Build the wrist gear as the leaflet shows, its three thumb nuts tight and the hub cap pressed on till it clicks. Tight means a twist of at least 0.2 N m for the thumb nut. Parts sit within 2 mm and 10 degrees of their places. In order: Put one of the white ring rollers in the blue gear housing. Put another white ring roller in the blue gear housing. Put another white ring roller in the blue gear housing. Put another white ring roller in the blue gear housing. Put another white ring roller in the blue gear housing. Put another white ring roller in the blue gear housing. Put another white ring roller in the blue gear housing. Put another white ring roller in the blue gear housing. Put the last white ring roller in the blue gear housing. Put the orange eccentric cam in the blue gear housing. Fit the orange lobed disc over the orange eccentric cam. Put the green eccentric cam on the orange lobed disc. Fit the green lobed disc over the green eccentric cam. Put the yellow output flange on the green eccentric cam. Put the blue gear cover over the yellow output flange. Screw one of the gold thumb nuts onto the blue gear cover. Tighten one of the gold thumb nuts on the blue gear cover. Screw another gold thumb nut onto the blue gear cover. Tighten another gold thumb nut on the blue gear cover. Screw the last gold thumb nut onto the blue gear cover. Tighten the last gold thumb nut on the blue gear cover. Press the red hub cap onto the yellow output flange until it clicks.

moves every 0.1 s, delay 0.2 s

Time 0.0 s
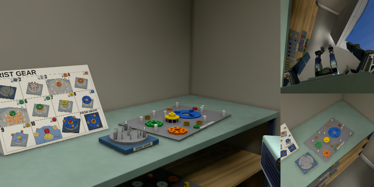C511 R663526482500600500598500481138e618431411

hold
B500500505
B500500519
B500500537
B500500551
B500500560
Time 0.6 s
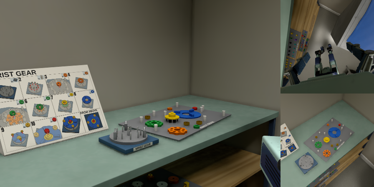C511 R657526485500600500599500487138e616431411

B500500562
B500500560
B500500550
B500500535
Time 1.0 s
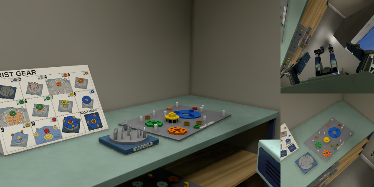C511 R639526492500600500600500503138e612432412

B500500516
B505500504
B515500499
B528500499
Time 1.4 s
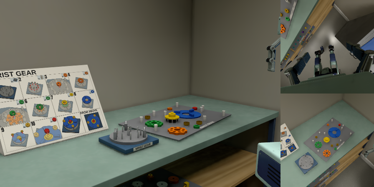C511 R629526494500600500599500512138e608432413

B540500500
B551500501
B558500501
B560500501
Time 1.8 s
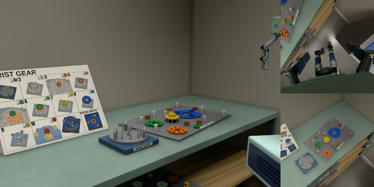C511 R628526508500600500599500512138e607431423

B560500501
B557500501
B552500500
B543500500
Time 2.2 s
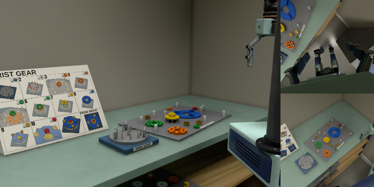C511 R624526535500600500599500512138e603431450

B531500500
B518500500
hold
hold
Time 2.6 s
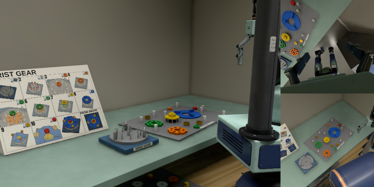C511 R622526553500600500599500512138e601432471

R496501498500499500500 B500500500
R490504498500498500491
R481508497500496500500
R472511493500494500485
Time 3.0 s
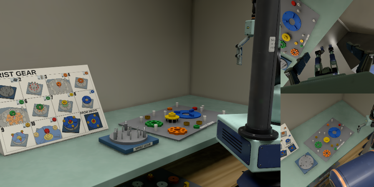C511 R621527552500600500599500513138e601431471

R466513493500493500500
R464514494500493500490
R463513493500493500500
R462513492500493500490
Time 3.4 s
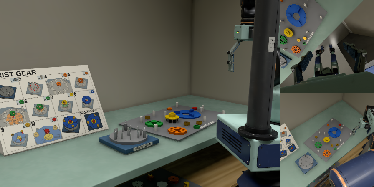C511 R608532550500600500598500522119e599431469

R462513490500493501500
R464513490500493501490
R465513490500493500500
R466513491500493500490
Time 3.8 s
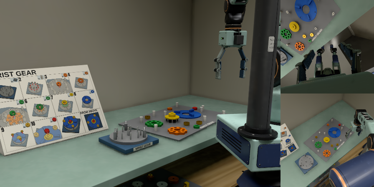C511 R591538546500600500595500532104e596430467

R466514493500493501500
R465515494500493501490
R465513496500493501500
R465512496500493501490
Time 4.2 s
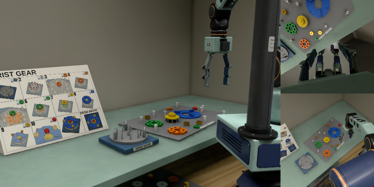C511 R576544543500600500591500542088e593431468

R464512493500493500500
R464513491500493500491
R464513492500493501500
R465513493500493501491
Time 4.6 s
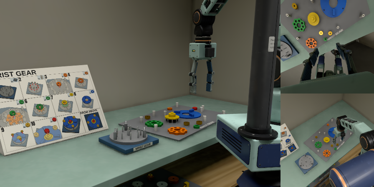C511 R558550539501600500585500553068e587433472

R464513493500492501500
R465514492500493500490
R465513491500493500500
R464512491500493501490
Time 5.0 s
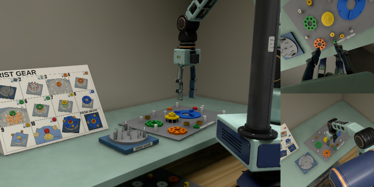C511 R542556536501600499578500562053e581435477

R465513492500493501500
R466513493500493501491
R467512493500493500500
R470510493501494500497
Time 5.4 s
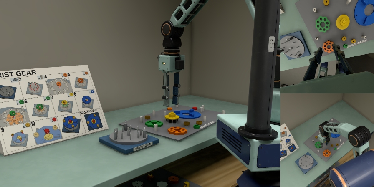C511 R529561533500600499572500570041e576438480

R477508494501495501500
R486505496500497501500
R493501499
R498500500
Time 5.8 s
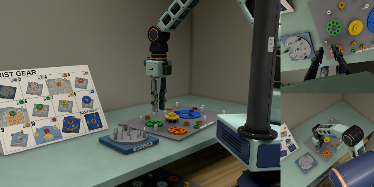C511 R517566530500600500566500575034e569442483

hold
hold
hold
hold
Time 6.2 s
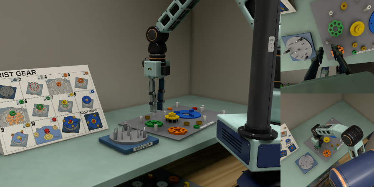C511 R516566530500600500565500576034e568443484

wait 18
R500501500
R500503500
R500507501
R499512501500501500500
R498516501
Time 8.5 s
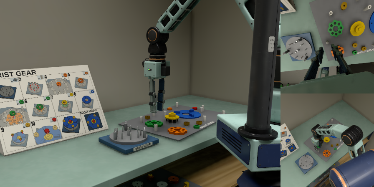C511 R516567530500600500565500576034e568443484

R499520500
R499521500500501500500
R499520500
R500517500
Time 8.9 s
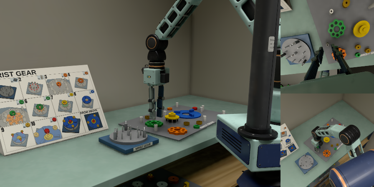C511 R515576530500600499567500575034e564447488

R501515500
R500513500
R500509499
R501506499
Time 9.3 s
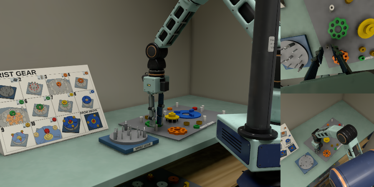C511 R515582531500600499567500574034e562449490

hold
hold
hold
R500500500500500500477
hold
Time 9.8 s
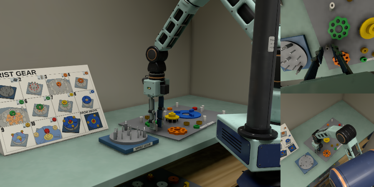C511 R516584530500600499567500574034e561450491

hold
hold
R500500500500500500497
hold
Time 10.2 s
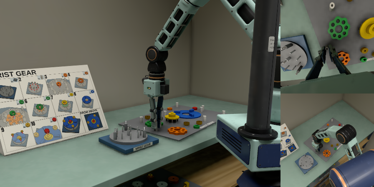C511 R516584530500600499567500574013e561450491

R500500500500500500497
R500500500500500500497
R500500500500500500497
R500500500500500500497
R500500500500500500497
R500498500500500500497
R499495500500500500497
R499489500500500500497
R497482499500500500497
R494477496500500500497
R489474492500501500500
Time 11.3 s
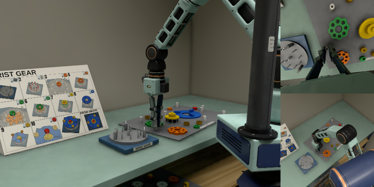C511 R515581530500600500567500574013e563448489

R485475489
R481478487500501500500
R479484485
R477489483
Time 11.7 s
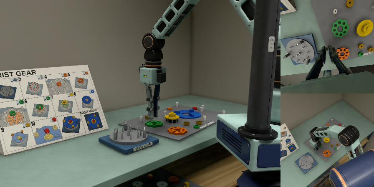C511 R511571527500600500567500574013e564445485

R476495481
R475499481
R474500481
R474500481
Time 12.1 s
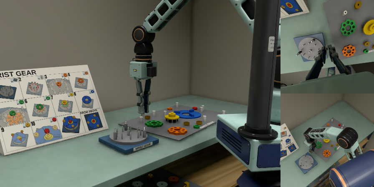C511 R501566520500600500568500573013e561445481

R474500481
R473500481
R474501481
R478501483
